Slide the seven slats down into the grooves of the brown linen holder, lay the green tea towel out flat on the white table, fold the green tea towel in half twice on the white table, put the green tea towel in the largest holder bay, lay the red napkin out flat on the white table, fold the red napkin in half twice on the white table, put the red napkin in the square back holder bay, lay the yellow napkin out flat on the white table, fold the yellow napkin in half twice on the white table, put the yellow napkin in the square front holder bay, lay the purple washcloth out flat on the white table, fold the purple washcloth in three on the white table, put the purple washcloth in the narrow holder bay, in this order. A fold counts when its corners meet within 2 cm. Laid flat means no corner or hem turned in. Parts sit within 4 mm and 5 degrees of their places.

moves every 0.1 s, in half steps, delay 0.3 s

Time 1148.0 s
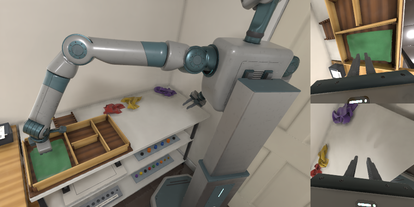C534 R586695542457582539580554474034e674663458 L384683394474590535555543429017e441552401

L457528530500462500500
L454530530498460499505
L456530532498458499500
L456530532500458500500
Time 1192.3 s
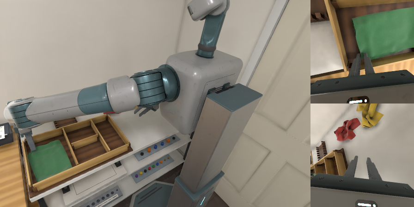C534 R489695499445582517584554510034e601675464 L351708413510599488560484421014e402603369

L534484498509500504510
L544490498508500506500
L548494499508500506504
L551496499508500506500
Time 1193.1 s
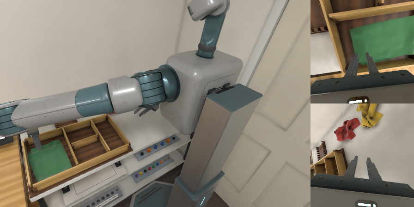C534 R489695499445582517584554510034e601675464 L361703413502600497561496421028e401596353

L514498498502500501505
L507496500
L503496500500500500497
hold
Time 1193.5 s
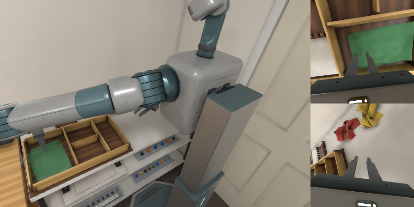C534 R489695499445582517584554510034e601675464 L366703413500600500561500421030e402594348

hold
hold
hold
L503506500
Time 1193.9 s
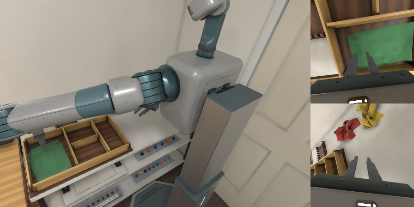C534 R489695499445582517584554510034e601675464 L366703413501600500561500421030e402594347

L503514500
L504524498
L503526500
L503526500
L503524500502500501500
L503518500
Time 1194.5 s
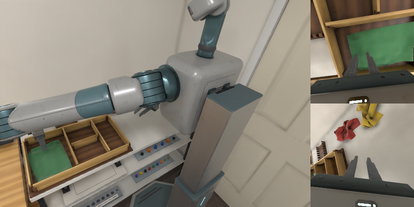C534 R489695499445582517584554510034e601675464 L366705413501600500561500421030e402595348

L501512498
L501508498
L503506500
hold
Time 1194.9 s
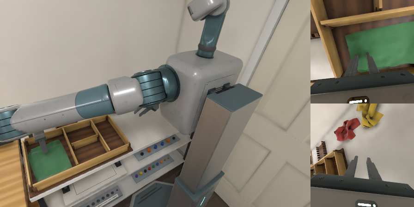C534 R489695499445582517584554510034e601675464 L366710413500600500561500421030e403598349

L502500504
L500498507
L500498510
L499498512
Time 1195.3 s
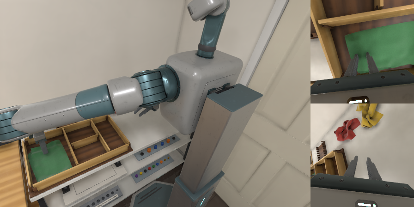C534 R489695499445582517584554510034e601675464 L366711413500600501561500421030e403598350

L499498514
L499498514
L500498513
L499496512
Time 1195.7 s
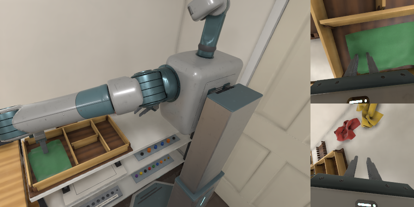C534 R489695499445582517584554510034e601675464 L366711414500600501561500421030e403599351

L499496512
L500496513
L500496513
L499498514
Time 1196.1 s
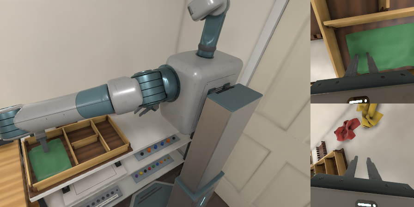C534 R489695499445582517584554510034e601675464 L365711416500600501561500421030e403600353

L497498513
hold
L501494506
L502486501
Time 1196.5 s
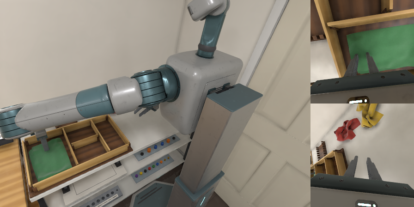C534 R489695499445582517584554510034e601675464 L365711419500600501561500421030e402600355

L503478500
L502470497
L508466493500500500505
L520466480
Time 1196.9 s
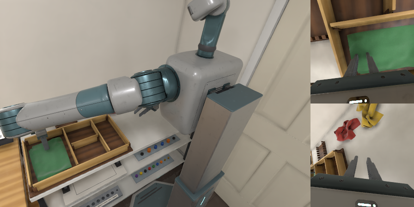C534 R489695499445582517584554510034e601675464 L364711420500600501561500421030e402600356

L534468463502500501500
L547472442503500502500
L557474432505500504504
L563478425505500504500
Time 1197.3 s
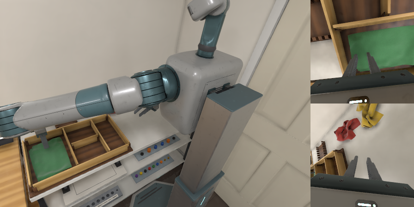C534 R489695499445582517584554510034e601675464 L365706419500600501561500421035e402598353

L565480424506500502500
L564488426504500501500
L561498431504500501500
L557508432
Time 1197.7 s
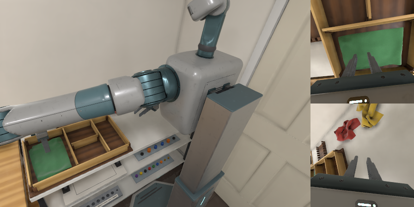C534 R489695499445582517584554510034e601675464 L373702409498600503561504421039e404591339

L557514432502500501504
L557518432502500501500
L557518432503500502497
L552516439
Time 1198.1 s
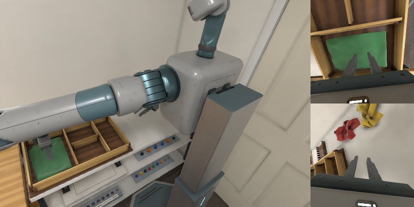C534 R489695499445582517584554510034e601675464 L383701397496600505561506421039e408585327

L546514447
L531508466
hold
L508500496
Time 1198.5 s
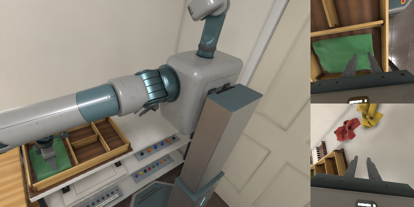C534 R489695499445582517584554510034e601675464 L392705386495600507561508421040e412581319

hold
hold
hold
hold
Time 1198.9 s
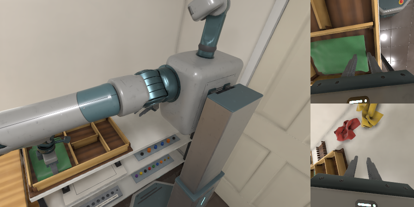C534 R489695499445582517584554510034e600675464 L396706381495600507561508421040e413580317

hold
L501504498
L502510497502500501500
L504516495
L504518495
L504518495
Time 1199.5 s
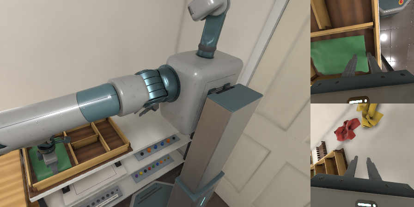C534 R489695499445582517584554510034e600675464 L396707381495600507561508421040e413580317

L502516497
L501512498
L503510500
L503508500
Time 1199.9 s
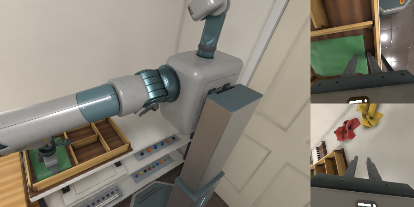C534 R489695499445582517584554510034e600675464 L396710381495600508561509421040e413581318

L503506500
hold
hold
hold
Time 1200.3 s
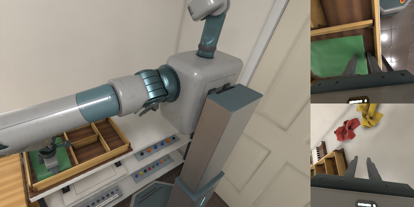C534 R489695499445582517584554510034e600675464 L396712381495600507561509421040e412583318

L502502501500500500503
L500502503500500500494
L500504503
L499504504500500500489
hold
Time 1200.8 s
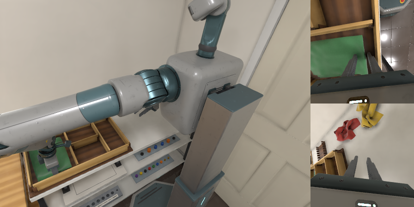C534 R489695499445582517584554510034e600675464 L396712381495600507561509421040e412583319

L496502509502502501496
hold
L497504508502500501496
L497504508
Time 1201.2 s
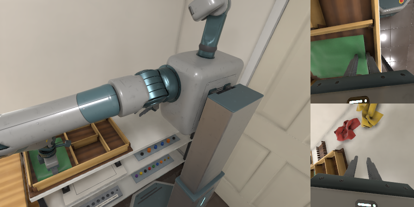C534 R489695499445582517583554510034e600675464 L396712381496600506561508421032e412583319

L498504506500500500496
L497504508
L498504506500500500496
L499504504
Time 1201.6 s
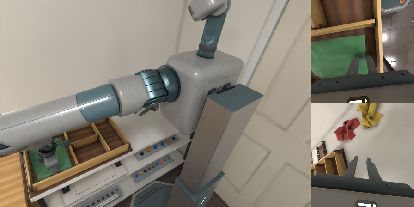C534 R489695499445582517584554510034e600675464 L395712382495600507561508421025e412584320

L502504504
hold
hold
L502504501
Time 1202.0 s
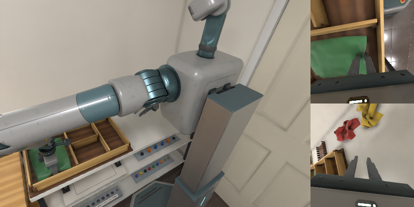C534 R489695499445582517584554510034e600675464 L395712383495600507561508421019e412584320

L502504501500502500500
L502506501
L502508501500502500497
L500508503
L500508503500500500497
hold
L502508504500500500495
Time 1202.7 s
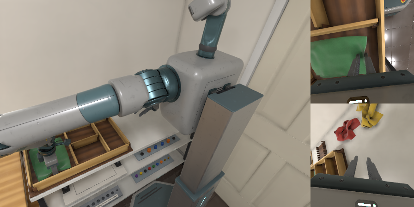C534 R489695499445582517584554510034e600675464 L394712383495600507560508421018e411584320

L501508506
L501508506500500500504
hold
L500508503500500500492
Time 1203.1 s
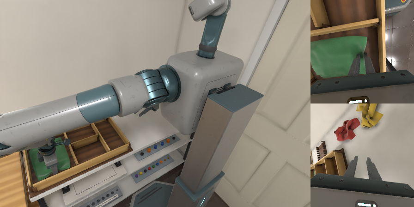C534 R489695499445582517584554510034e600675464 L394712384495600507560509421016e411584320

L500508503
hold
hold
L500510503498502499493
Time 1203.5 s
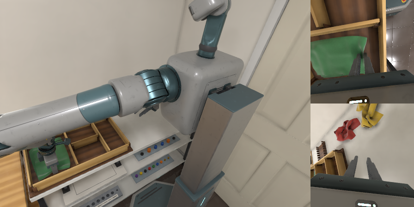C534 R489695499445582517583554510034e600675464 L394712384495600507561509421013e411585321

hold
L502510501500500500494
L502510501500500500494
L502510501500500500494
hold
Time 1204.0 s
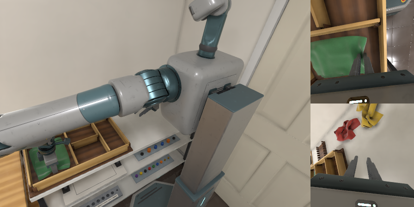C534 R489695499445582517583554510034e600675464 L394712384495600507560508420012e411585321

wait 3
L502506501
L502502501
L502496501
L502492501
L502490501
L502488501
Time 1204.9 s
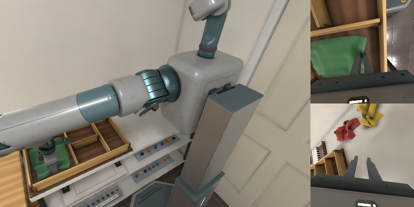C534 R489695499445582517584554510034e600675464 L394712384495600507560509420010e411585321

L503486502
L503484500
L502480501500498500500
L502480501
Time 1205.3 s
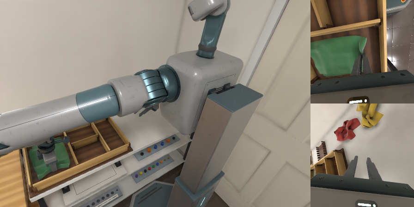C534 R489695500445582517584554510034e600675464 L393710385495600507560508420005e411584320

L502480501500498500490
L502484501
hold
hold
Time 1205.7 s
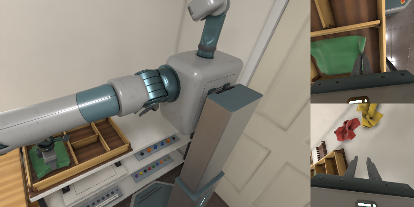C534 R489695499445582517584554510034e600675464 L393707385495600507561508421005e412582319

L503496500
hold
hold
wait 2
L500492503502500501500
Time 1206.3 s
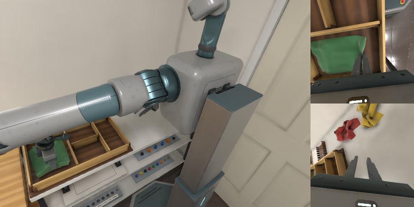C534 R489695499445582517584554510034e600675464 L393706385495600507561508421004e412581319

L498482506505500504500
L493468512510500507500
L488454519514500511500
L486444522519500515500
L485440526522500514500
L485438526522500514500
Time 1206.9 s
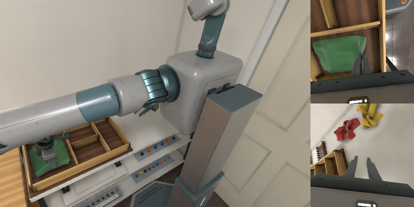C534 R489695499445582517584554510034e600675464 L392703386494599509561511421004e412580318

L485438526522500514500
L482436527521500516500
L483434525522500517500
L485434523522500517500e520472470
